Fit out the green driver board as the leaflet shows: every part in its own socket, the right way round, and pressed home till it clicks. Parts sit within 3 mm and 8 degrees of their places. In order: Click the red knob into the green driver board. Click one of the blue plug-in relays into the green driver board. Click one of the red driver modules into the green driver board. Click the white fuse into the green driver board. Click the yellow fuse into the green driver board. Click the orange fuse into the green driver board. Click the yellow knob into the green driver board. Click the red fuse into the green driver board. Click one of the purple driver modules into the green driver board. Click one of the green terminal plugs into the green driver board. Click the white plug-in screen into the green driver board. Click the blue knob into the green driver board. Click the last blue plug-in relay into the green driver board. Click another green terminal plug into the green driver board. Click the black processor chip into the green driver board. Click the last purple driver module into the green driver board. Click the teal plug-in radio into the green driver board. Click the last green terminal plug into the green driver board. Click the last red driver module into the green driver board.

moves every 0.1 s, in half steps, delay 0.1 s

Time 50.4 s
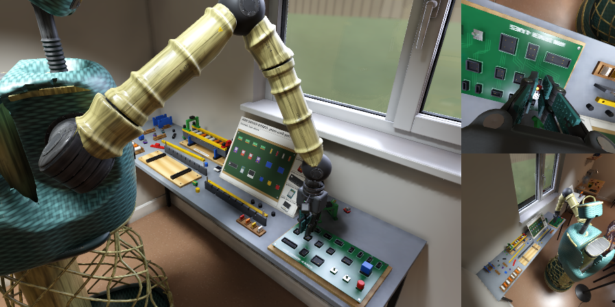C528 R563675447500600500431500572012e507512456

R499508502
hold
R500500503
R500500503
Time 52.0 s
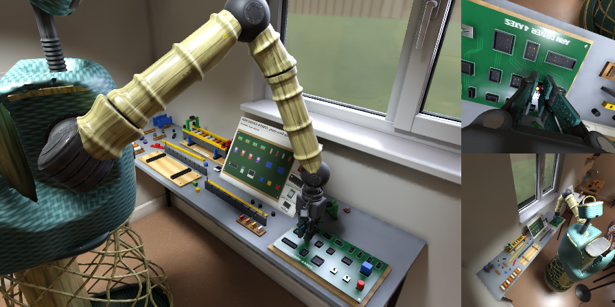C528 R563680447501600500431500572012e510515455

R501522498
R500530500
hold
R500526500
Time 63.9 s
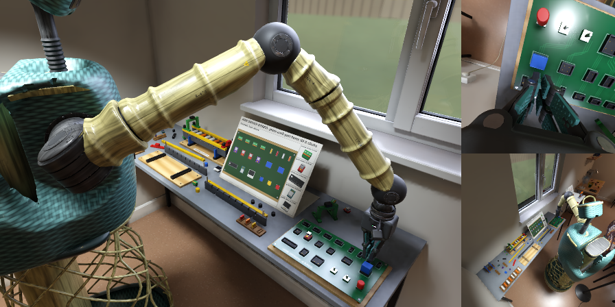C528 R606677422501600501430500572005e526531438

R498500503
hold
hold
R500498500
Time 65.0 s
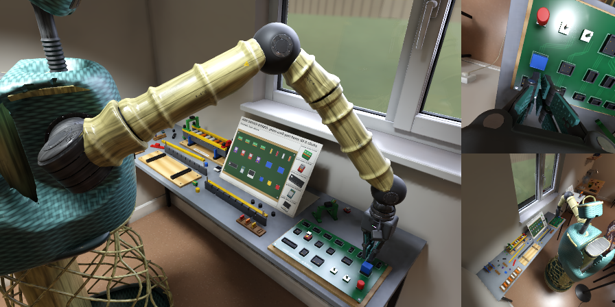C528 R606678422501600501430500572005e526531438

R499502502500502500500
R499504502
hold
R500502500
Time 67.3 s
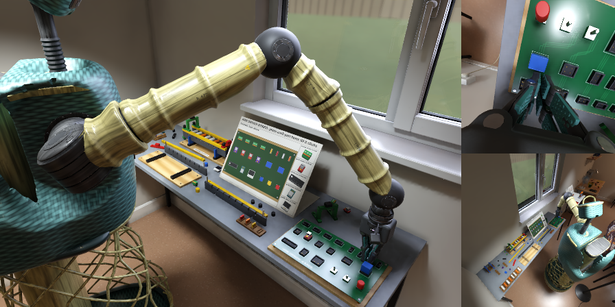C528 R606681422501600500431501572005e527534440

R497510500
R500514500
R500522500
R500526503
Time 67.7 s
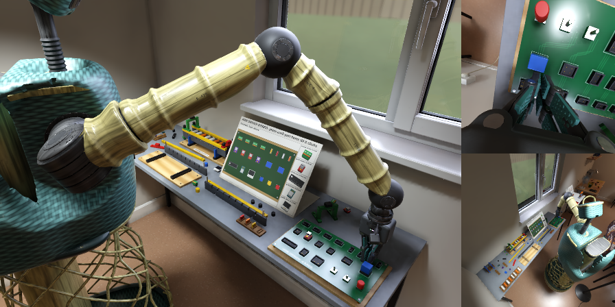C528 R606681422502600500431501572005e527534439

hold
R500522503
hold
hold
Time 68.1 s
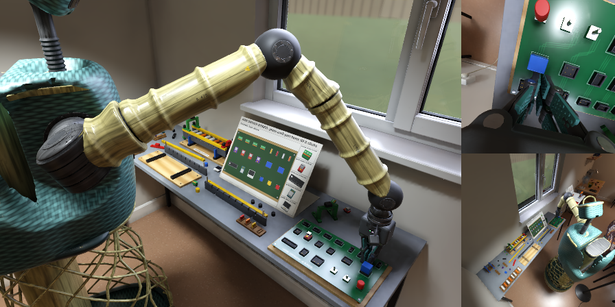C528 R606682422502600500431501572005e527535439

R500506503
R500494503
R500490503
hold
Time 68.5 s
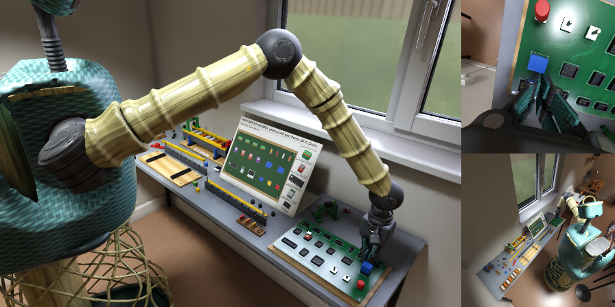C528 R606682422501600500431501572005e527535440

hold
R500490503501500498511
hold
hold
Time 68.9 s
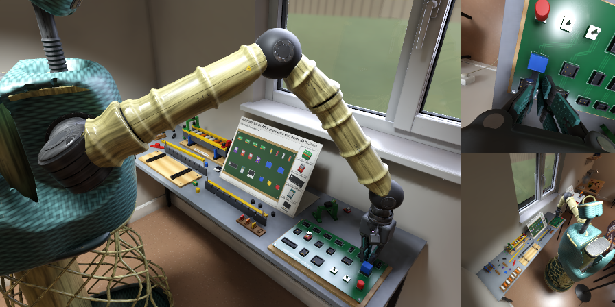C528 R606681422501600500431501572016e527534440

R498500499
hold
hold
hold
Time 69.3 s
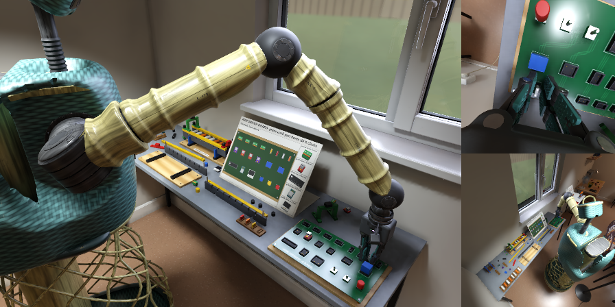C528 R606681422501600500431501572017e527534439

R499476502
R496452502
R481430509
R461422516
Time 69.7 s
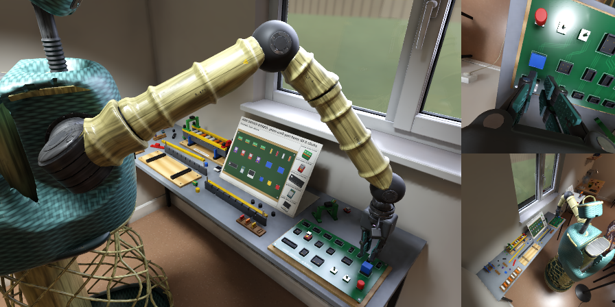C528 R605674423501600500431501572017e525530440

R438438527e453428517
R419462537e452436522
R409486540
R406500541
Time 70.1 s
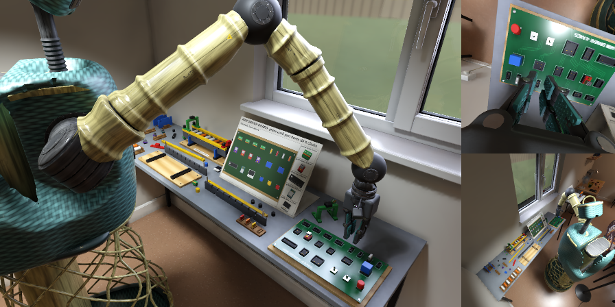C528 R591663429502600501431501572017e515515443

R405504539
R405506539
R404508534
R403508531
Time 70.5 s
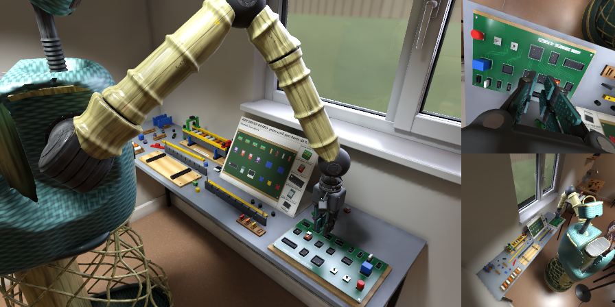C528 R570664437502600500431501572017e506506449

R406502538500500503500
R409496547
R410492553
R411492551
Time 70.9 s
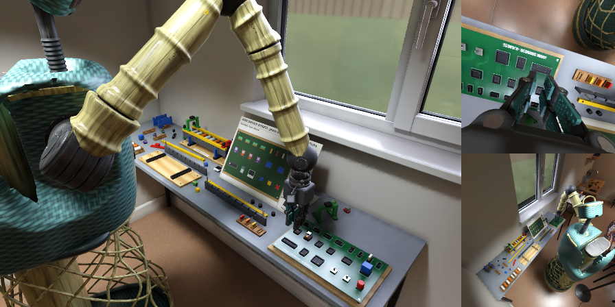C528 R550665446501600500431501572017e498500454

R411494551
R412500552
R417510553499500502500e467490528
R419522550e482502524
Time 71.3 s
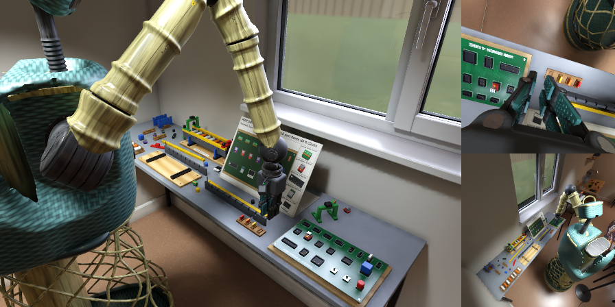C528 R530664458501600500431501572017e488494460

R436538540e507516517
R457550528e531530508
R477554515e543538499
R493548507e543536492
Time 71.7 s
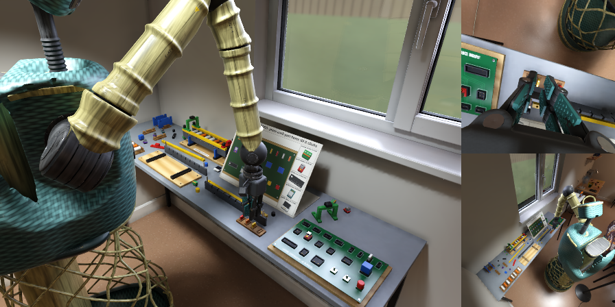C528 R518673466501600499431501572017e488498465

R499536502e537530490
R498524499e525520493
R500512500
R500506500
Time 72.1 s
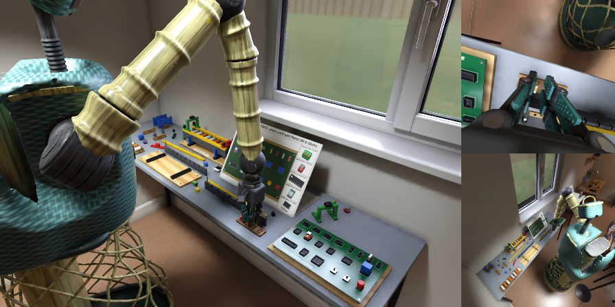C528 R517680466501600500431501572017e495504464

hold
hold
R498500499
hold
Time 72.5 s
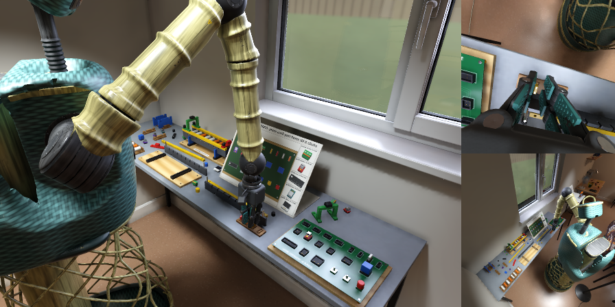C528 R518681466501600500431501572017e496505464

R500502500
R500510500
R498520499
R500524500
